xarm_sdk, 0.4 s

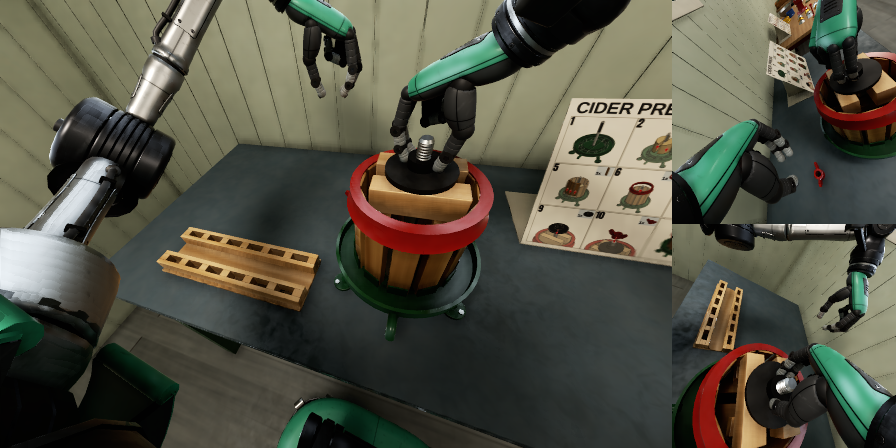R 473 47 288, 1 1 -100, 39 92 1, 31, tips 16 22 124, 24 68 125, 6 68 125, -10 43 56, -22 42 51. L 608 230 321, 0 0 -100, -42 91 0, 26, tips 14 -22 124, 24 -62 125, 7 -62 125, -10 -42 56, -21 -41 51. Base. Camera 178 35 465, 59 32 -74, 38 -92 -9
right.set_servo_cartesian([472.9, 46.9, 287.9, 179.5, 0.4, 157.1])
right.set_gripper_position(274)
right.move_thumb(15.9, 22.4, 124.2)
right.move_index(23.6, 68.4, 125.3)
right.move_middle(6.0, 68.4, 125.4)
right.move_ring(-10.1, 43.2, 55.8)
right.move_little(-22.1, 42.4, 50.8)
left.set_servo_cartesian([607.9, 230.0, 321.1, 179.8, 0.2, -155.3])
left.set_gripper_position(227)
left.move_thumb(14.4, -21.7, 124.0)
left.move_index(24.1, -62.4, 125.0)
left.move_middle(6.8, -62.2, 125.0)
left.move_ring(-9.9, -42.3, 56.0)
left.move_little(-21.2, -41.1, 51.3)
base.move(0.0, 0.0, 0.0)

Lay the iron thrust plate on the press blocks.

right.set_servo_cartesian([472.4, 46.7, 287.7, 179.5, 0.4, 157.1])
right.set_gripper_position(327)
right.move_thumb(15.9, 19.2, 124.4)
right.move_index(23.9, 72.1, 125.6)
right.move_middle(5.8, 71.9, 125.3)
right.move_ring(-10.4, 42.6, 56.0)
right.move_little(-21.6, 42.0, 51.1)
left.set_servo_cartesian([607.8, 229.9, 321.2, 179.8, 0.2, -155.4])
left.set_gripper_position(229)
left.move_thumb(14.6, -21.9, 124.0)
left.move_index(24.1, -63.1, 125.0)
left.move_middle(6.8, -62.7, 125.0)
left.move_ring(-10.0, -42.5, 55.6)
left.move_little(-21.3, -41.1, 51.5)
